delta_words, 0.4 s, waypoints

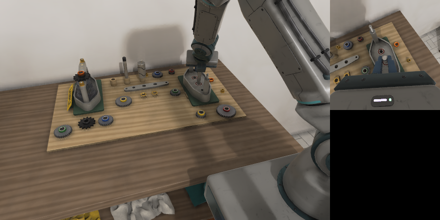R 138 493 843, 7 79 61, 99 0 -11, 14. Base. Camera 613, 0 64 77, 100 1 0

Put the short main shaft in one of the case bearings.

R right 1 tipaway 0 open 18 B500500500
